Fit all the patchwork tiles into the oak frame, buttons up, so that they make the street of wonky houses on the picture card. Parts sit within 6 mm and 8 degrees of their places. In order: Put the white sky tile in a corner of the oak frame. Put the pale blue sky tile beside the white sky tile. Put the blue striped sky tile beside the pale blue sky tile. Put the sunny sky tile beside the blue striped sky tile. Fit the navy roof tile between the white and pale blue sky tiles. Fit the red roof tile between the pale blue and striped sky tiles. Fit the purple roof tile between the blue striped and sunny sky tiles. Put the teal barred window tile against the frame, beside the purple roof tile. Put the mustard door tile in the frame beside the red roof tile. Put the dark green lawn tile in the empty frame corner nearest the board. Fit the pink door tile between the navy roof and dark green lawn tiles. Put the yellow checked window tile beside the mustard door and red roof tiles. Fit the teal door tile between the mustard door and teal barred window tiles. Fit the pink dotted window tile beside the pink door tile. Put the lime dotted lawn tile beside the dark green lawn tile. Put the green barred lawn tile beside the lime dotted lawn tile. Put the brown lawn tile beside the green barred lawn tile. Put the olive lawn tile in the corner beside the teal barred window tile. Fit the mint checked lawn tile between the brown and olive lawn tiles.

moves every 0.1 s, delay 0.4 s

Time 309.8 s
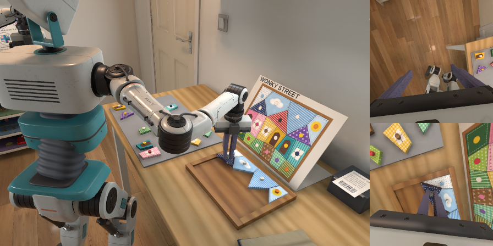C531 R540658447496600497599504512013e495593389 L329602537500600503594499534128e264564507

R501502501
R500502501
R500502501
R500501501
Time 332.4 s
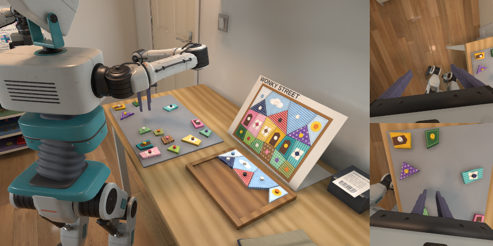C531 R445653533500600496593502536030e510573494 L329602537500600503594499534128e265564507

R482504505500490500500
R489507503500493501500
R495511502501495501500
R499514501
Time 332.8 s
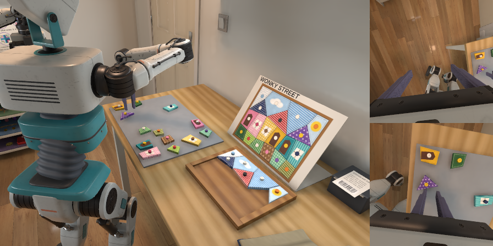C531 R425654538500600496583502556030e496572509 L329602537500600503594499534128e265564507

R500514500
R500511500500500500500
R500508500
hold
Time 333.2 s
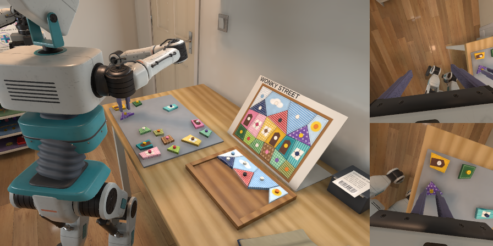C531 R420657539500600497576502565030e491574513 L329602537500600503594499534128e265564507

hold
R500500500
hold
R500500500500500500470
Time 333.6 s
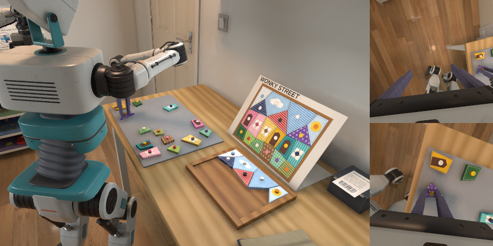C531 R420663539500600497575502566030e490577513 L329602537500600503594499534128e265564507

hold
hold
hold
hold
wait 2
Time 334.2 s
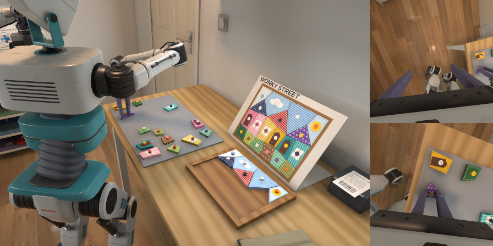C531 R420663539500600497575502566019e490577513 L329602537500600503594499534128e265564507

hold
R500493501
R501486501
R503483501500501500500
R506484499499503500500
R512486498499505500500
R521489495500507500500
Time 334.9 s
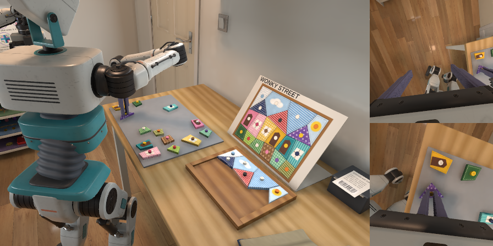C531 R419660539500600497575502566012e491575513 L329602537500600503594499534128e265564507

R532492492500510500500
R540495490500512500500e530495471
R546499487500512500500
R549502484499512499500
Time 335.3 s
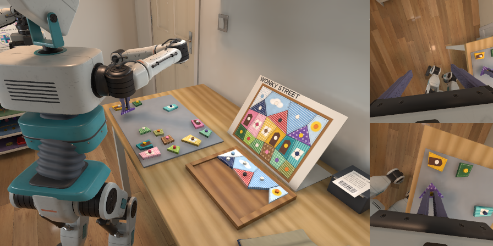C531 R422654539500600497578502563012e493573511 L329602537500600503594499534128e265564507

R550502482499512499500
R550500481500512499500
R550500479500512499500
R550500478499512500500
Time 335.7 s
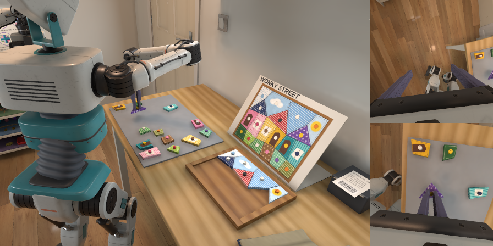C531 R442652534499600497588503547012e510572493 L329602537500600503594499534128e265564507

R550499477499512500500
R549498476499512499500
R547499475500512499500
R546500473500512499500
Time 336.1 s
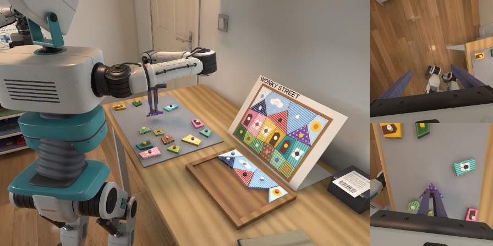C531 R464653526498600498596502530012e522576470 L329602537500600503594499534128e264564507

R545500470499512499500
R543501469499513499500
R543502467499513499500e490514452
R543502465500512499500e486516454
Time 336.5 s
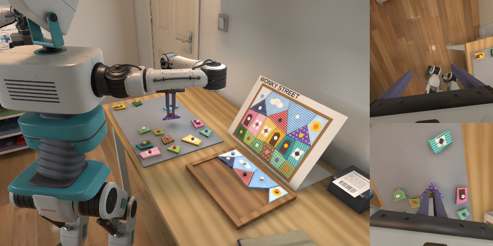C531 R483652517497600498599503514012e525579452 L329602537500600503594499534128e264564507

R541501464500512500500e484514457
R537500463499512500500e483510462
R536500461499512499500e482509466
R536499460499512499500e481507468
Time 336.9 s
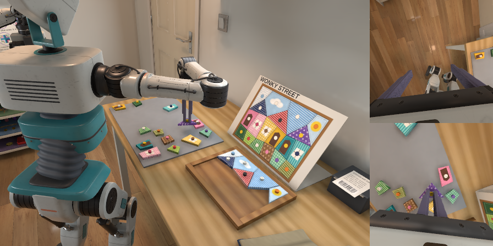C531 R505653502497600498600502492012e521586424 L329602537500600503594499534128e265564507

R535500458499512500500e480507470
R534500458500512499500e481505475
R533501457499512499500e482504477
R531500457499512499500e483503481
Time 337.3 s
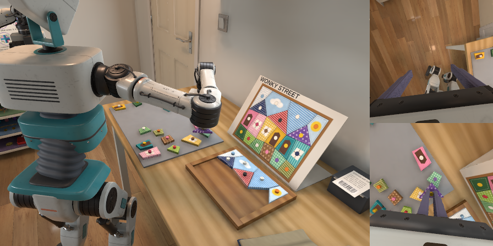C531 R520653488497600499597503476012e515590411 L329602537500600503594499534128e264564507

R529500455499512500500e484501483
R528500453500513500500e484500484
R528500453500513499500e486500487
R527499455499512499500e489499490
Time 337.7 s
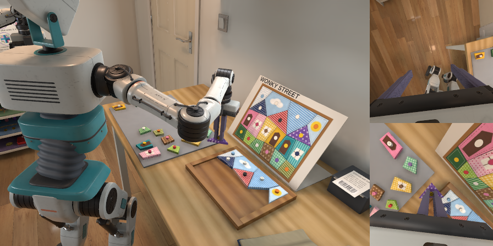C531 R538653467497600499590503457012e504593397 L329602537500600503594499534128e265564507

R523499453499512499500e490499491
R519500451499512499500e489499490
R515501449500512500500e488499490
R514502450500512500500e490499492
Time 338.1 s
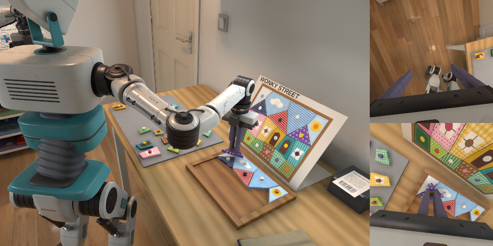C531 R551652447496600500580503440012e498593392 L329602537500600503594499534128e264563507

R513503455499512499500e494499495
R512503461499512499500e496499497
R509504468499511499500e497499498
R506505475499509500500e498500499
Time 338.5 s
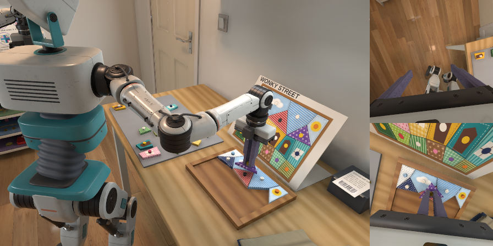C531 R559653425496600501568503426012e493592387 L329602537500600503594499534128e265564507

R503505484499506500500
R501503491500503500500
R500503496500502500500
R500504500
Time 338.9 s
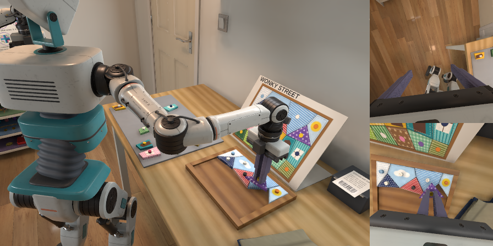C531 R565654409497600501554502416012e492592387 L329602537500600503594499534128e264563507

R501505501
R501504501
hold
R500501500
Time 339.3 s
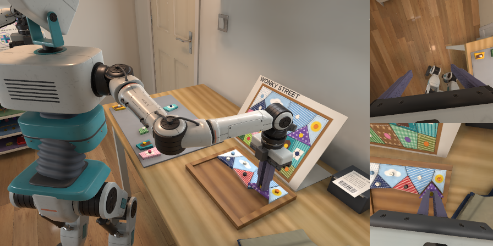C531 R565656406496600501550502413012e492592386 L329602537500600503594499534128e264564507

hold
hold
R499501500
R499502500
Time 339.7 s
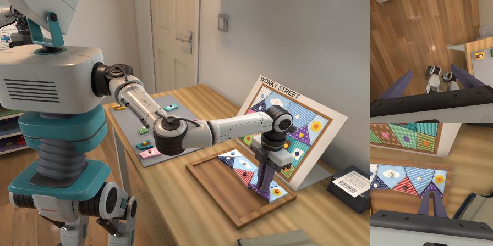C531 R565657406497600501549502413012e492593387 L329602537500600503594499534128e264564507

hold
hold
hold
hold
hold
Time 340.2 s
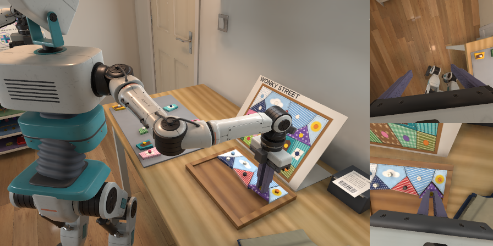C531 R565658406496600501549502413012e492593387 L329602537500600503594499534128e264564507

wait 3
R500501500
hold
R500501501
R500501501
R500501501
R500502500
R500502500
R500503500
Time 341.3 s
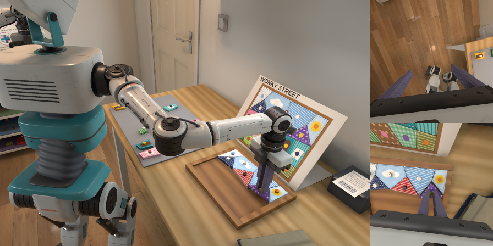C531 R565658406496600500549502413012e492593387 L329602537500600503594499534128e264564507

R501504499
R501504499
hold
R501501500
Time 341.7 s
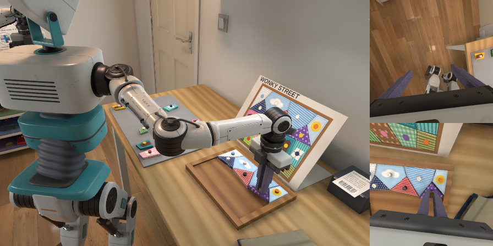C531 R565659406496600500550502413012e492594387 L329602537500600503594499534128e264564507

R502501501
R502501501
R502501501
hold
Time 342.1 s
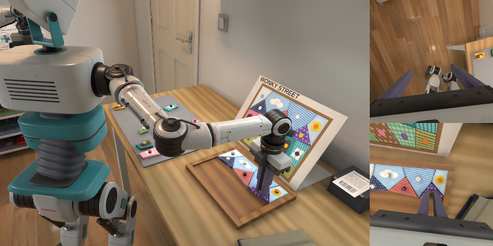C531 R565661406496600501549502413012e492594387 L329602537500600503594499534128e264564507

hold
R500501500
hold
hold
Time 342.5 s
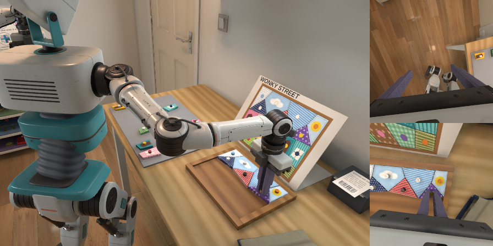C531 R566661406496600501549502413012e493594387 L329602537500600503594499534128e264564507

hold
hold
hold
hold
hold
hold
R500500500500500500518
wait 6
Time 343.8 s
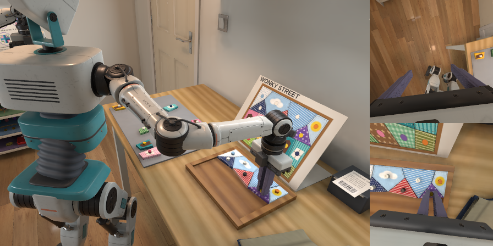C531 R566661406496600501550502413012e493594387 L329602537500600503594499534128e264564507

hold
R500494500
R500488500
R499486502500498500500
R497487506500495500500e499498499
R493491514500492500500
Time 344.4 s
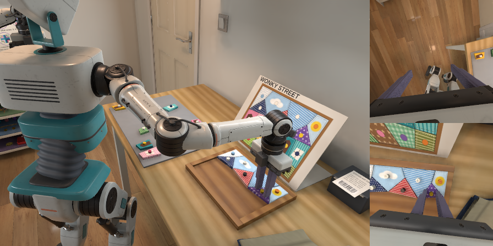C531 R566661406496600501549502413030e493594387 L329602537500600503594499534128e264564507

R488495523500489500500
R483498532500487500500
R479500539500486500500e496504498
R475500544500485500500e498506500
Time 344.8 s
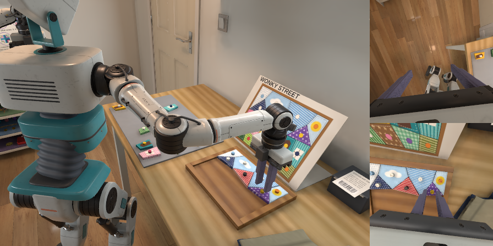C531 R566656408497600500553502415030e493592387 L329602537500600503594499534128e264563507

R472500548500485501500e502504502
R472499550501485501500e506499504
R474498550501485501500e511488505
R475498550501485501500
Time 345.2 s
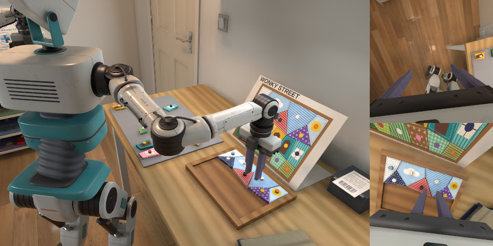C531 R557654423498600499570501428030e490594386 L329602537500600503594499534128e264563507

R474499550500485501500
R474500550501485501500
R474501549501485501500e522500520
R473501549501485500500e523501524
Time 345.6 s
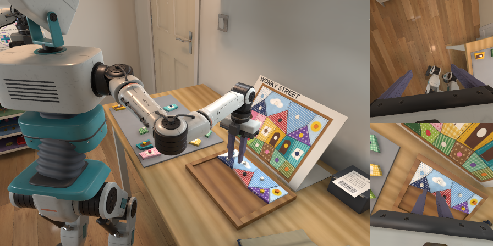C531 R544654445497600498584501446030e495590388 L329602537500600503594499534128e265564507

R473501549500485500500e525499527
R473501549500485501500e527496532
R474501549501486501500e526495537
R475500549501485500500e525493540
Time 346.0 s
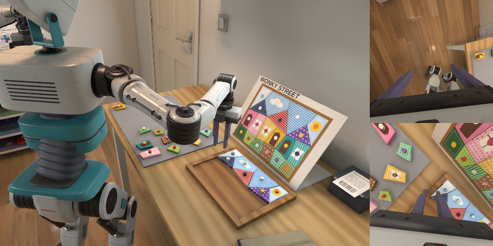C531 R532654466497600498594502467030e504589397 L329602537500600503594499534128e265564507

R476501549501485500500e523492545
R473501549501485501500e521492548
R472498549501485500500
R472499549500485500500
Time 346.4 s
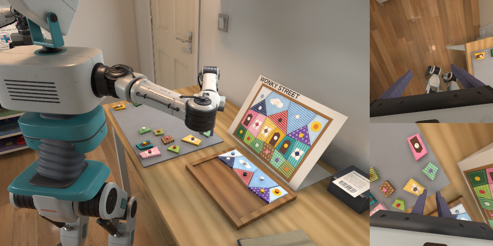C531 R521654485498600497599502486030e513588409 L329602537500600503594499534128e265564507

R474498551501485501500
R474501549501485501500
R473501548501485500500e498489556
R475500549501485500500e494488556
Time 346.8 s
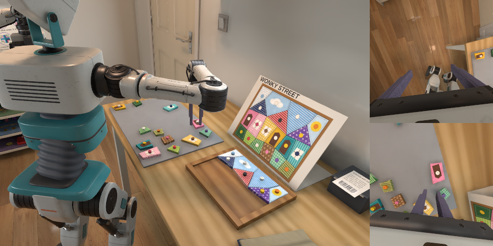C531 R508655505499600497600502510030e523584430 L329602537500600503594499534128e265564507

R477498551501485500500
R477498550501485500500
R475499548501485500500
R476501542501485500500
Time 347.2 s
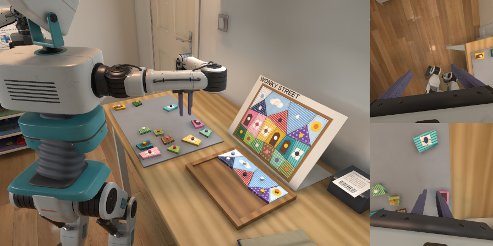C531 R496654527499600496595502532030e525579456 L329602537500600503594499534128e265564507

R480502535501486500500
R486503525501487500500
R490504517501489500500
R495508509501492500500
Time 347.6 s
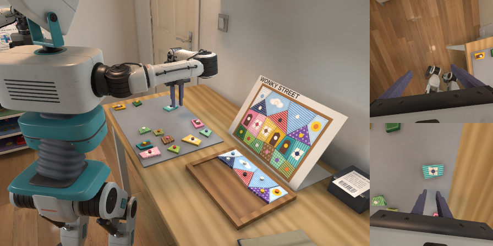C531 R485654548500600496585502553030e518576480 L329602537500600503594499534128e265564507

R499512504501495500500
R500514501
R499513501
R499511501500500500500
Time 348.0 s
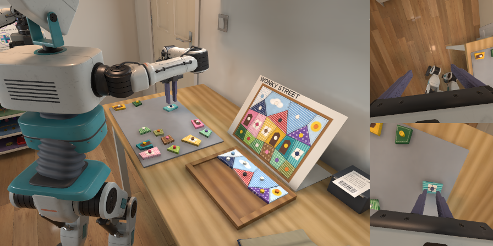C531 R478655559500600496573502569030e512576492 L329602537500600503594499534128e265564507

R500508501
hold
R500501500
hold
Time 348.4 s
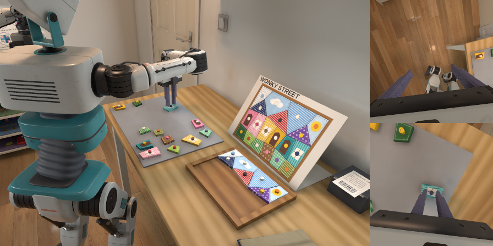C531 R478661560501600497569502572030e511579493 L329602537500600503594499534128e265564507

hold
R500500500500500500470
hold
hold
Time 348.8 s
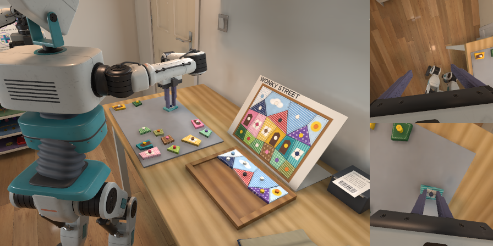C531 R478663560501600497569502572030e510580494 L329602537500600503594499534128e265564507

hold
hold
hold
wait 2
R500493500
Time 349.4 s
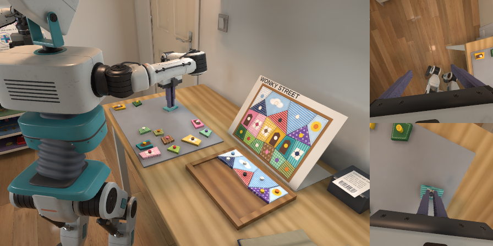C531 R478663560501600497569502572013e510580494 L329602537500600503594499534128e265564507

R501486499
R502482498500504500500
R503481496500509500500
R505484490500514500500e506490490
R507489483499518500500
R510494477499519501500
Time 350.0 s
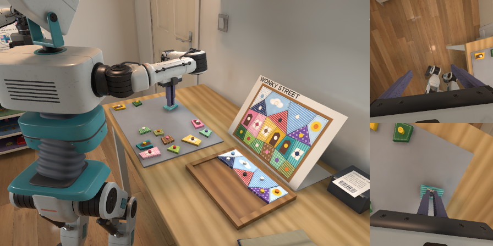C531 R478659560501600497570502572013e511578493 L329602537500600503594499534128e265564507

R514497471500519500500
R516498465500519500500
R517498462499519500500
R518500461499519500500
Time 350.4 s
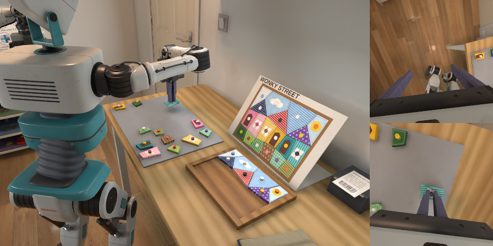C531 R480653557500600497582502557013e514575489 L329602537500600503594499534128e265563507

R516501462499520500500
R515502462499520500500
R515502462499519500500
R516501462500519500500
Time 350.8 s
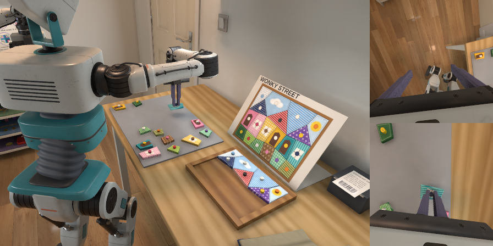C531 R488652541499600498596502527013e522576469 L329602537500600503594499534128e264564507

R517501463500519500500
R516501462499519500500
R515500461499519500500
R516499462499519500500e491512457
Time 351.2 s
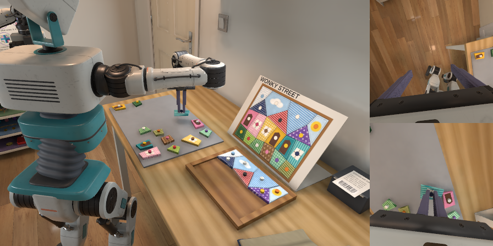C531 R494653527498600498600502501013e525579456 L329602537500600503594499534128e264564507

R518499464499519500500
R518500464499519500500
R517500463499519500500
R516501462500520500500
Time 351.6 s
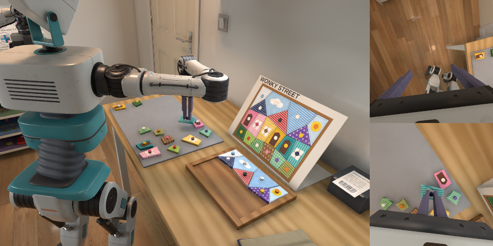C531 R502653511497600499596502472013e524582436 L329602537500600503594499534128e264564507

R516502461500520500500e478510462
R517501461499519500500e477510465
R517499462499519500500e476507468
R517499462499519500500e476504471
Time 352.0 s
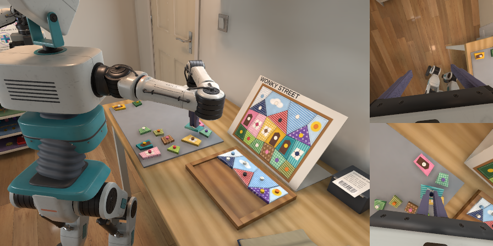C531 R511652495497600499583502445013e518587417 L329602537500600503594499534128e265564507

R518499463499519500500e477504475
R518499465499519500500e478504478
R518500466500519499500e479500481
R517500463500519499500e478490480
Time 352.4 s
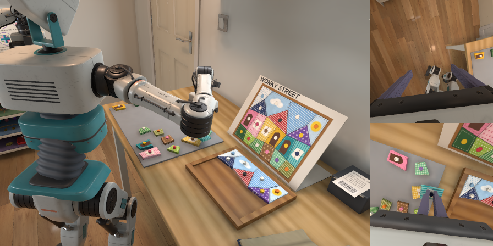C531 R520653476496600500560503420013e505591398 L329602537500600503594499534128e265564507

R515499461499519500500e478487481
R515499461499520500500e478493483
R515500464500519499500e480498487
R511499473500514499500e486500492
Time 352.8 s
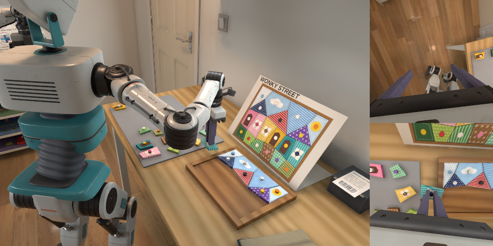C531 R527653462497600501538502408013e497592390 L329602537500600503594499534128e265564507

R508499482499508500500e493500496
R507500486499506500500
R506500488500506500500e496493497
R506499488500506500500e498463497 Le500501500
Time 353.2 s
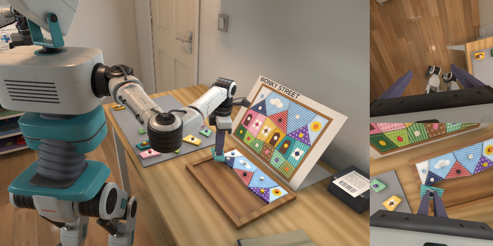C531 R535652445497600502509502400013e488589383 L329602537500600503594499534128e265564507

R506499487500507500500e500431502
R506500486500507500500e501418512
R507500485500508500500e502426520
R507500484501508499500e502445522
